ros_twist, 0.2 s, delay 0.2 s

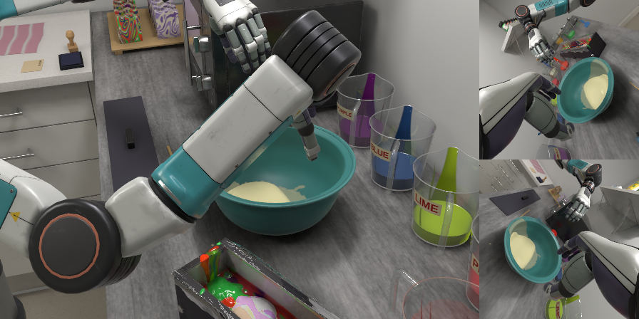R 590 -242 250, 25 13 -96, 2 99 14, 65, tips 15 8 122, 21 87 123, 4 87 123, -12 88 119, -27 89 104. L 570 48 252, 26 -10 -96, -15 98 -15, 65, tips 15 -8 122, 21 -88 123, 4 -88 123, -12 -88 120, -28 -89 104. Camera 355 -886 649, 18 82 -54, 97 -24 -4

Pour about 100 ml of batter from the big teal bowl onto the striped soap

finished: true
